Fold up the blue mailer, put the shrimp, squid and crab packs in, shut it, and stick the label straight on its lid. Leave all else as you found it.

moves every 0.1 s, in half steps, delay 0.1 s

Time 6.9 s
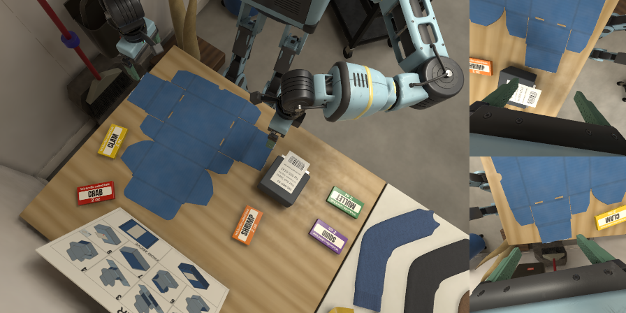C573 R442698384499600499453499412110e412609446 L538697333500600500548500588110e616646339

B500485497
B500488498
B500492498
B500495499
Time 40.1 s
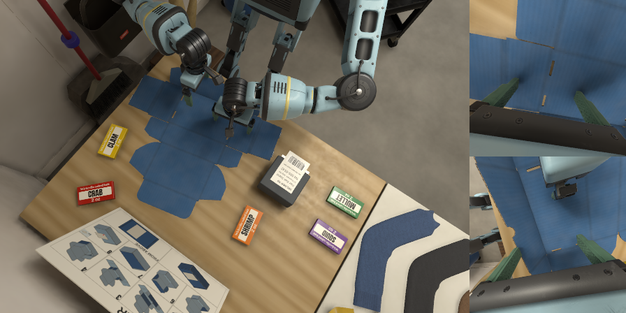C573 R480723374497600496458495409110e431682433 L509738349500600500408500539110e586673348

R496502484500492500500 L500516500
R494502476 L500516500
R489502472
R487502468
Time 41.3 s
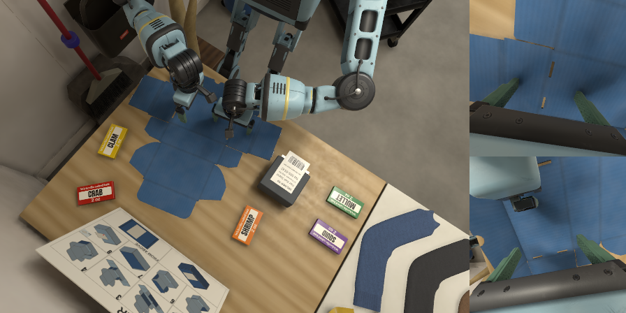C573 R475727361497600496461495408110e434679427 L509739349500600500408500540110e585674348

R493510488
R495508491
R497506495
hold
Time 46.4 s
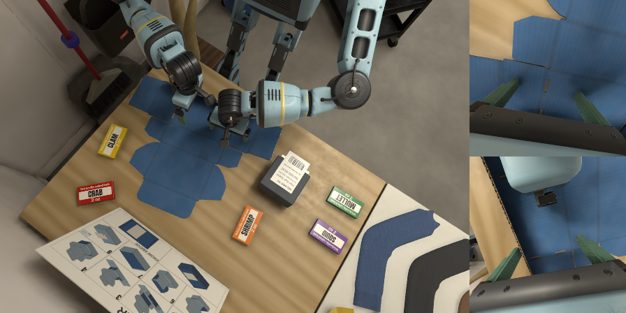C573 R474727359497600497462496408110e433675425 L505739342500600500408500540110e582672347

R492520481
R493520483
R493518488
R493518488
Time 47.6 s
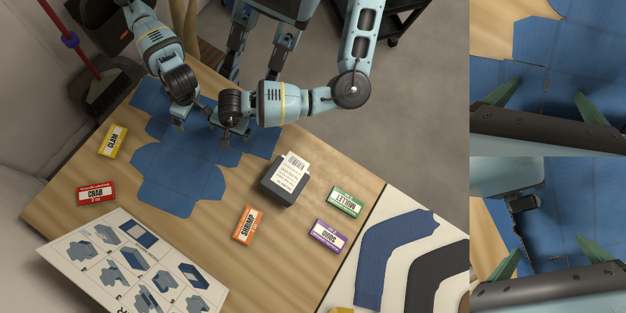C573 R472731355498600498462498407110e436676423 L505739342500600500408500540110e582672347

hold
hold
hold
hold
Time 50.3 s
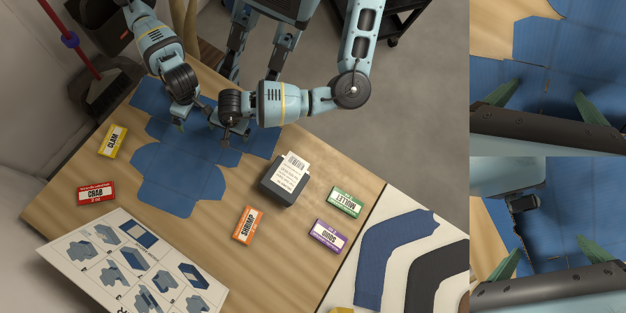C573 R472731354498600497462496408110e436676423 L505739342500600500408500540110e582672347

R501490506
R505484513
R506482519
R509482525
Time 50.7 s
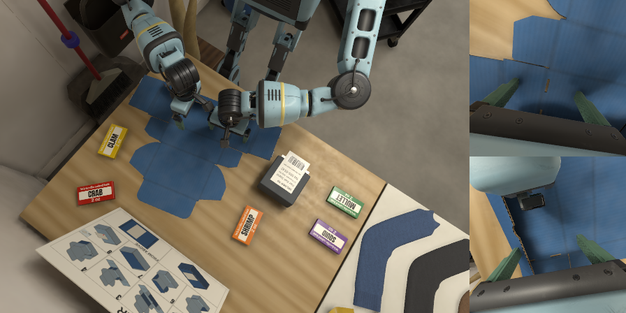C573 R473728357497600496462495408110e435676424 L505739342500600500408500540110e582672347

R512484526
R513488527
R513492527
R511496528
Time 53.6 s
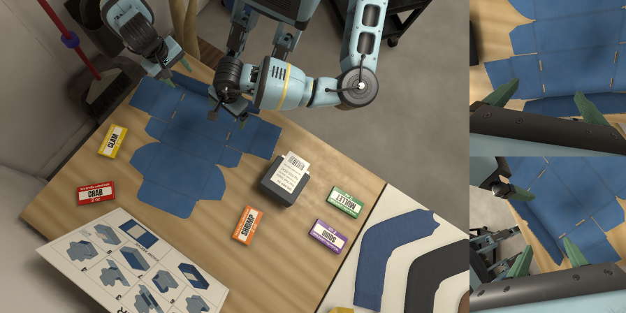C573 R467706375535594501426528438061e419677442 L504717350501600495428504569110e581663344

R450490496507524483500 L490482533496530497500
R448492492508526482500 L488484532497530499500
R447492490507526480500 L488484532497530499500
R447498490507524480500 L489490534497530499500
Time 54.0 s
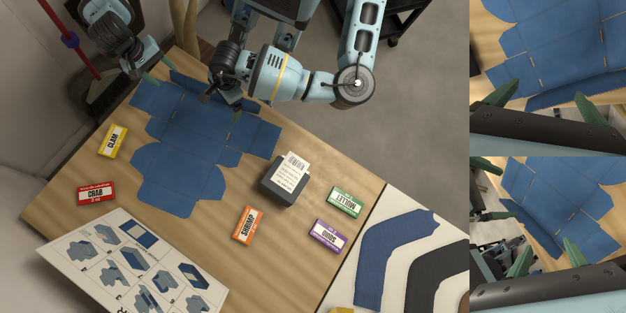C573 R456703374548588498421542455061e416677447 L501713357501600493446506584110e577660343

R447502490506524481500 L485494535497530499500
R448506488506526481500 L484496534496530497500
R448508485507526480500 L483496535496530497500
R454508482507526480500 L483498535497530499500
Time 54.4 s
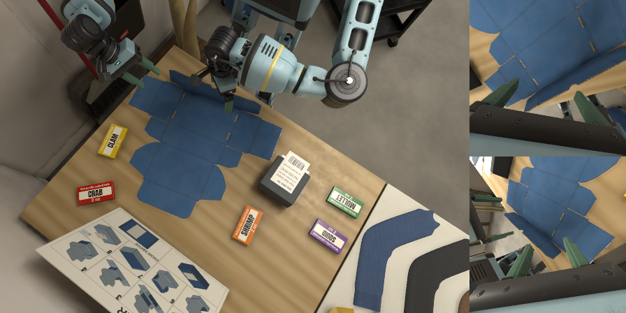C573 R443704371561579491422557474061e414678451 L498711365500599490469510595110e571659344

R457510480507526483500 L482502533497530499500
R460512481507524483500 L481504531496530497500
R463514479506524481500 L481504531496530497500
R467518477507526480500 L480506529497530499500e472492506
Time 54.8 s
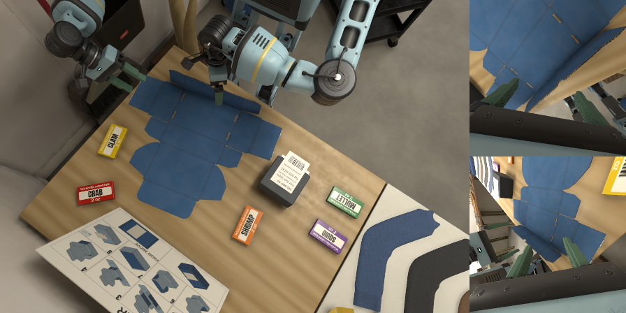C573 R434706367569570483428569492061e414678451 L493712373498599487492512599110e564658346

R470518475507526480500 L479506528497532499500
R475516475507526483500 L479506525497532499500
R479516475507526483500 L480508522497530499500
R482516476506526481500 L481508520497530499500
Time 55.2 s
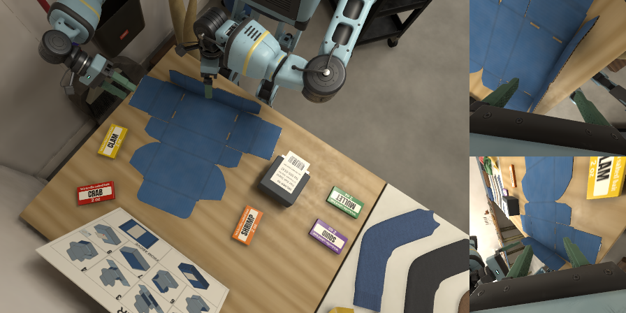C573 R429709362574562474437577507061e416679449 L490713378496599486512514598110e560657347

R485518476506524481500 L482508517496530497500
R488516477507526480500 L484508516497530499500
R491512480507524483500 L484508513497528499500
R497508486503514489500 L490504508499518498500
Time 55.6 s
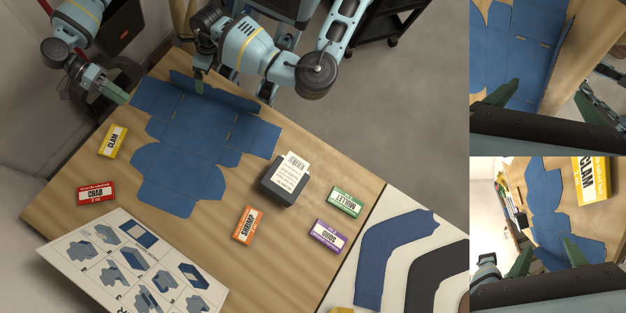C573 R426713356576552461453585523061e419682447 L485715382494599485536517592110e555657349

hold
R500500500500502500500 L500500500
hold
hold
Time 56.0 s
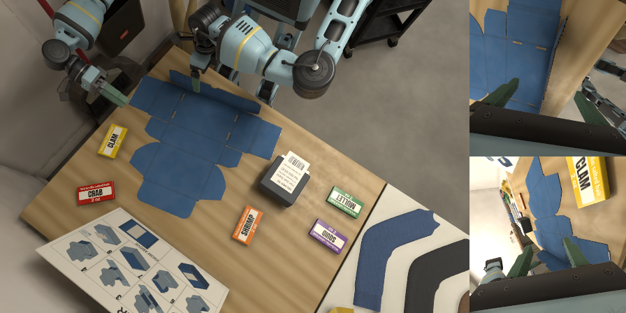C573 R426713356576551459456586524061e419682447 L485715382494599485539516591110e554657349

hold
hold
hold
R503500501
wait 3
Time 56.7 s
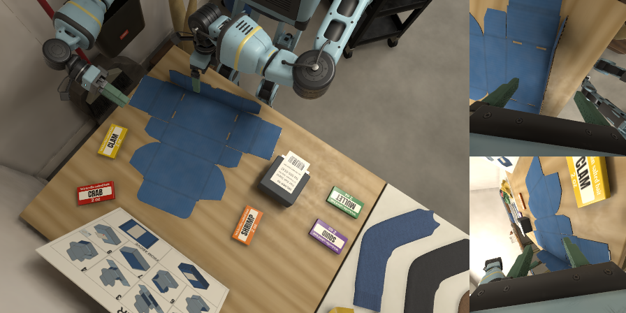C573 R426713356576551459455586524061e419682448 L485715382494599485539516591110e554657349

L501500502
L503500505 B503500500
L506500511 B506500500
L508502514 B509500500
L510502518 B511500500
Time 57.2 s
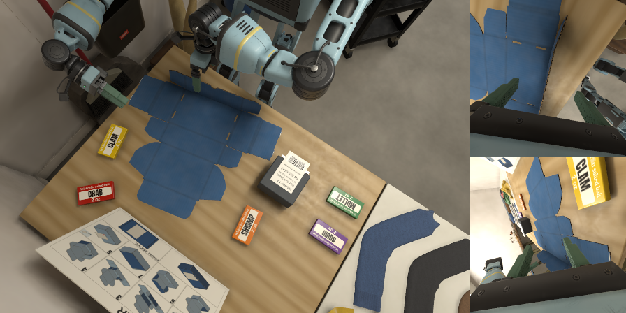C573 R425713354576551459455586524061e418682446 L485715382494599485539516591110e553657347

L512500523 B513500500
L513500525 B514500500
L513500525 B514500500
L513500525 B514500500
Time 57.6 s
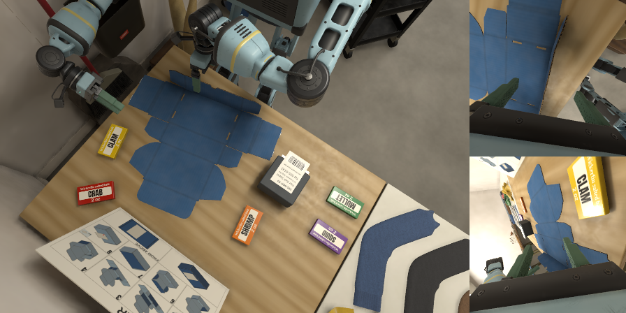C573 R422713349576551459455586524061e415682441 L485715382494599485539516591110e550658343

L513500525 B514500500
L512500523 B513500500
L510502518 B510500500
L508502514 B508500500
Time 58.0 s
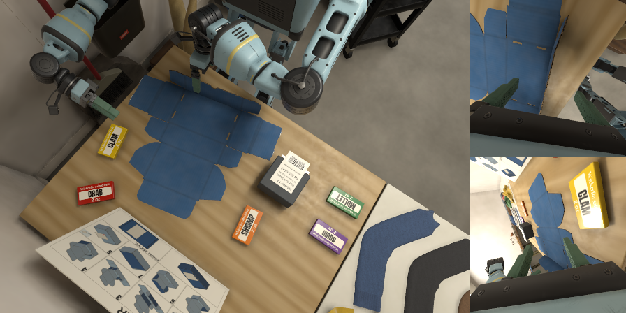C573 R420713344576551459455586524061e413682437 L485715382494599485539516591110e547659339

L507500512 B505500500
hold
hold
hold
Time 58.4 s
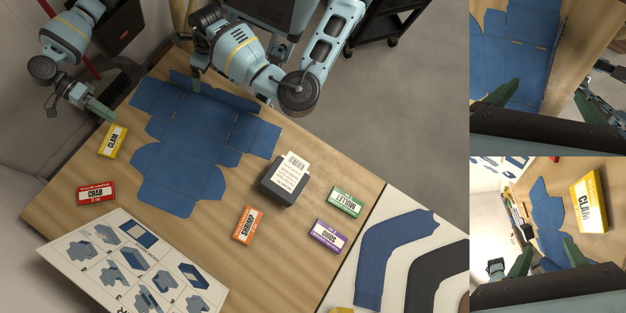C573 R419713343576551459455586524061e412682435 L485715382494599485539516591110e546660338

L499512498500500500460
L497526495500500500460
L499532494500500500460
L497530495500500500460
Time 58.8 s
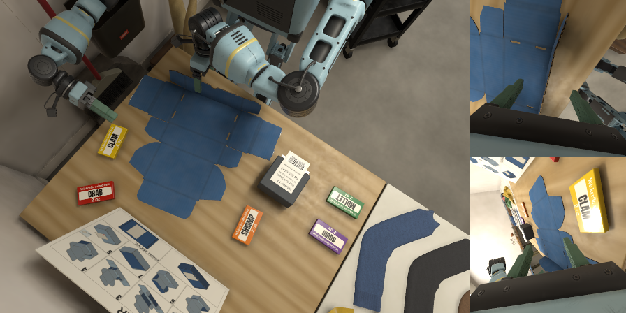C573 R419713343576551459455586524061e412682435 L485720382494599485539516591078e547662338

L498530496500500500460
L498530496498500501469
L499530494
L499530494
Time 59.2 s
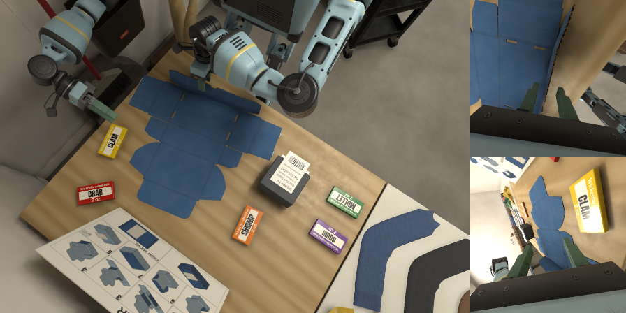C573 R419713343576551459455586524061e412682435 L485726381494599484539517591033e547665339

L498530492
L497528495
L498518496
hold
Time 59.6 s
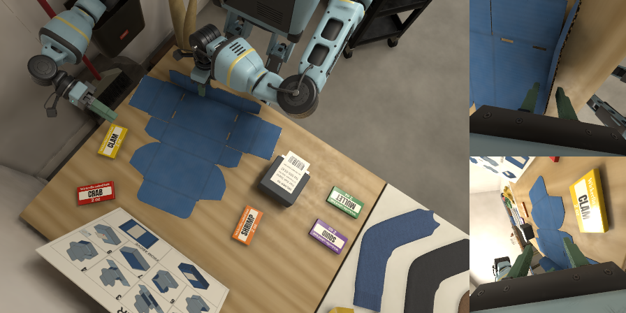C573 R419713343576551459455586524061e412682435 L484732379494599484539517591033e548667340

hold
L501500502
L501500502501500502467
L500500500
L500500500500500500500
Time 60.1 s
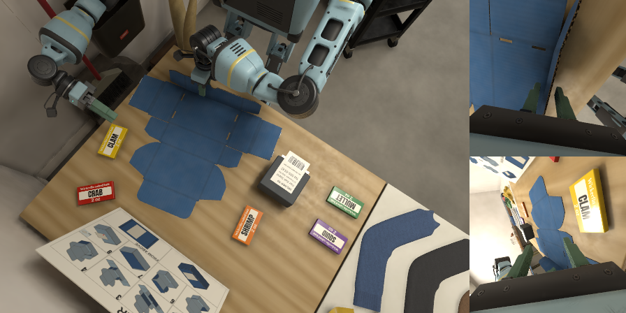C573 R419713343576551459455586524061e412682435 L484732380493599485539517591022e548668340

hold
L500500500
hold
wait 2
L501494502501500502500
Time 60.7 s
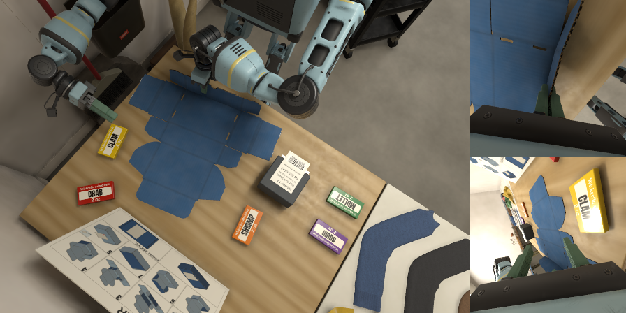C573 R419713343576551459455586524061e412682435 L484732379493599484539517591002e548668340

L501490502503500505500
L502486504504502507500
L504484507504502507500
L505482509503502510500
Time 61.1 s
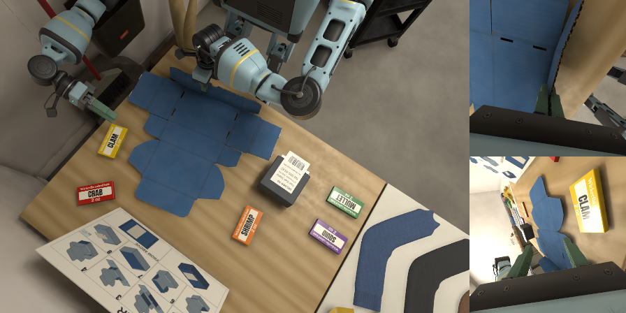C573 R419713343576551459455586524061e412682435 L485729380489598487539517591002e551667339

L504480511504504511500
L506482515506504511500
L507484517505504509500
L507486517505506509500
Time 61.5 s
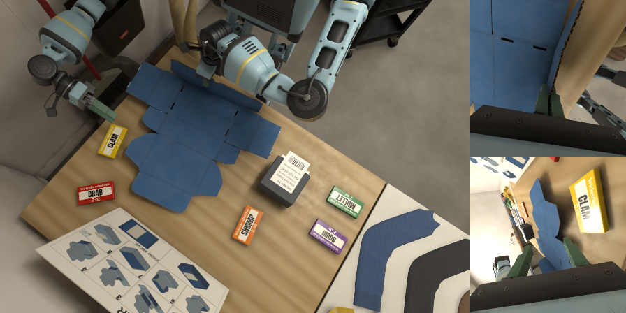C573 R419713343576551459455586524061e412682435 L486725383482598490540517590002e554667337

L506486515505506509500
L506486515505504509500e511494494
L506488515504504507500
L505488513504504507500
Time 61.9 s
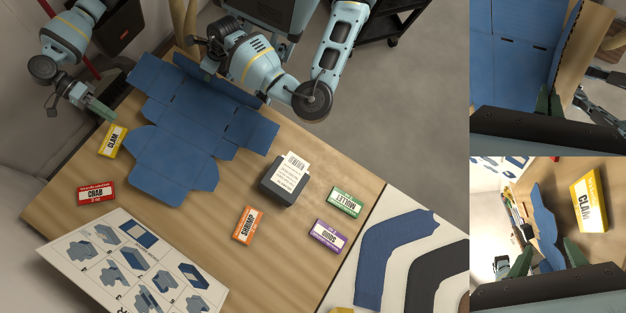C573 R419713343576551459455586524061e412682435 L487722386476597493542517589002e556667336

L505490513504504507500
L506490511504504507500
L504492507503504505500
L502496504
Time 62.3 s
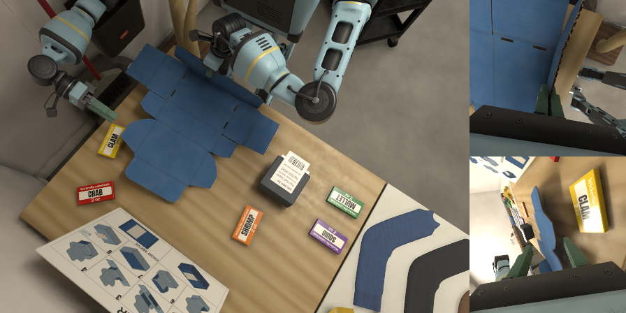C573 R419713343576551459455586524061e412682435 L489720389471596496544517588002e559666335

L499500503
L499500503
hold
hold
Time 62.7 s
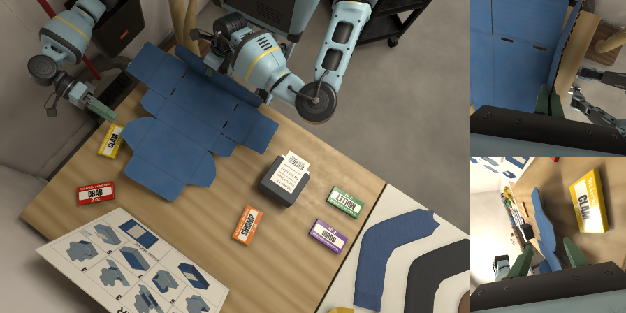C573 R419713343576551459455586524061e412682435 L489720389471596496545517588002e558666335

R512508493
R523514488499500498500
R528518485
R527518483
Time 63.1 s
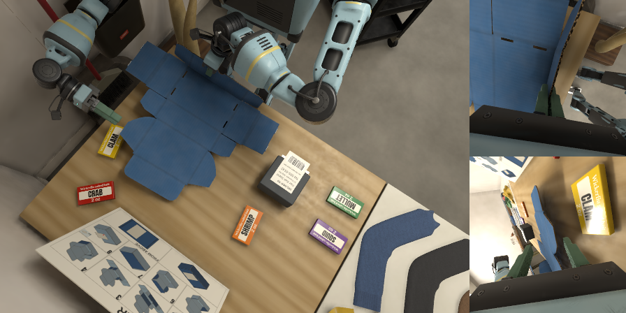C573 R423716341576550459456587524061e414684433 L489720389471596497545517588002e558666335

R528518485499500498500
R526518486
R526518486
R528518485499500498500
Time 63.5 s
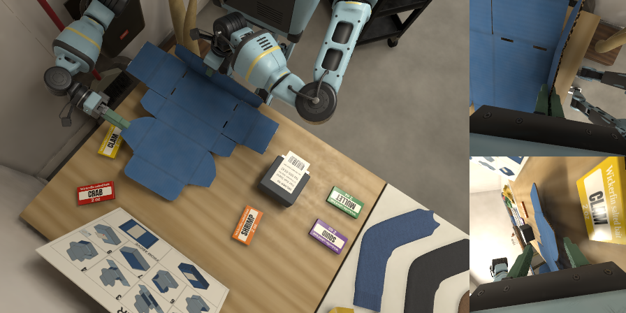C573 R428719338577549459457587524061e416685432 L489720389471596496545517588002e558666335

R528518485
R526516486
R516510491
hold
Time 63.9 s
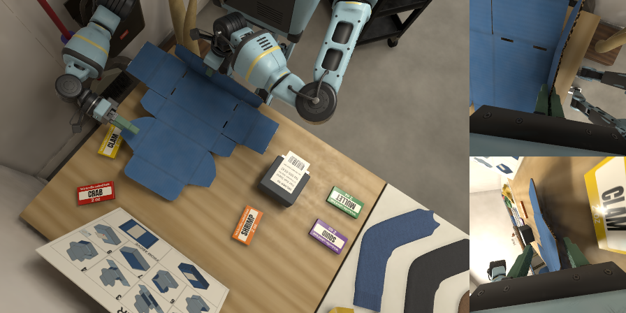C573 R434723335577548459458588523061e420687429 L489720389471596497545517588002e558666335

hold
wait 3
R497500499
hold
hold
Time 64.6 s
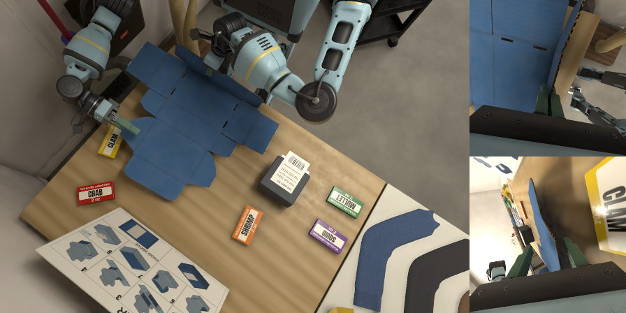C573 R434723335577548459458587523061e420687429 L489720389471596497545517588002e559666335

hold
R502494499500500500460
R504490500500500500460
R504492500500500500460
R502498499499500498460
